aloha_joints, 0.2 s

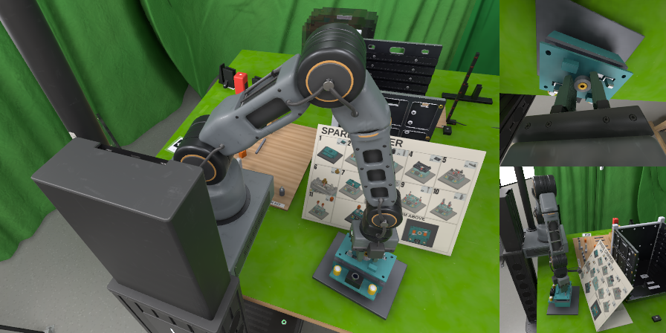R joints 83 42 120 0 18 -99, 106 -371 108, 0 0 -100, 28 -96 0, 26. Torso joints 592. Base. Camera -363 -300 851, 63 31 -71, 37 -93 -7
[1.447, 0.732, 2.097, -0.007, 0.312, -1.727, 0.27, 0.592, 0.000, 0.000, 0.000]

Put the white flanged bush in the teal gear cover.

[1.452, 0.732, 2.097, 0.021, 0.312, -1.759, 0.39, 0.592, 0.000, 0.000, 0.000]
